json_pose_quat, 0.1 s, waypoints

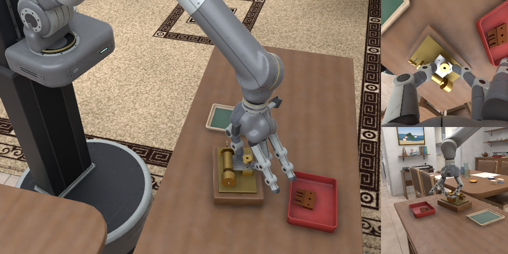R 723 13 93, 0 0 -100, 95 -32 0, 35, tips 0 -30 175, 30 124 158, 0 28 178, -30 124 158. Camera 977 -684 898, -38 61 -69, 85 53 0
{"arm": {"position": [0.723, 0.013, 0.093], "rotation": [0.001, -0.813, -0.582, -0.001], "gripper": 0.035, "thumb": [0.000, -0.030, 0.175], "index": [0.030, 0.124, 0.158], "middle": [0.000, 0.028, 0.178], "ring": [-0.030, 0.124, 0.158]}}

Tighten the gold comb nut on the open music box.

{"arm": {"position": [0.722, 0.013, 0.094], "rotation": [0.001, -0.718, -0.696, 0.000], "gripper": 0.034, "index": [0.030, 0.124, 0.157], "middle": [0.000, 0.027, 0.178]}}
